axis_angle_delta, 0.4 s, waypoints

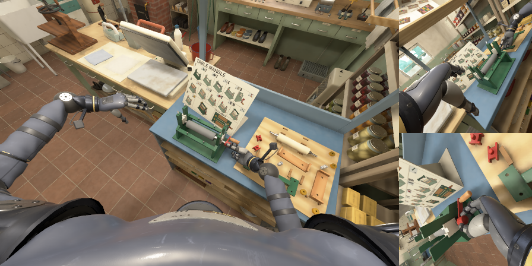R 449 -126 104, 51 86 -6, 44 -32 -84, 16, tips 14 31 124, 24 62 125, 5 61 125, -10 43 56, -22 42 51. L 498 308 252, 18 -40 -90, -38 82 -44, 96, tips 15 12 123, 21 -106 124, 4 -106 125, -13 -107 122, -28 -104 102. Base. Camera 118 3 746, 52 3 -85, 6 -100 0

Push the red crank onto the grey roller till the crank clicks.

right position: -0.2 -0.4 0.0; rotation: -0.87 -0.31 0.38 0.1; gripper: 0.1; thumb: -0.1 2.5 -1.0; index: -0.2 -1.4 -0.5; middle: 0.0 -1.3 -0.6; ring: 0.0 0.0 0.0; little: 0.1 -0.1 0.0
left position: 0.1 0.0 0.0
base: 0.0 0.0 0.1
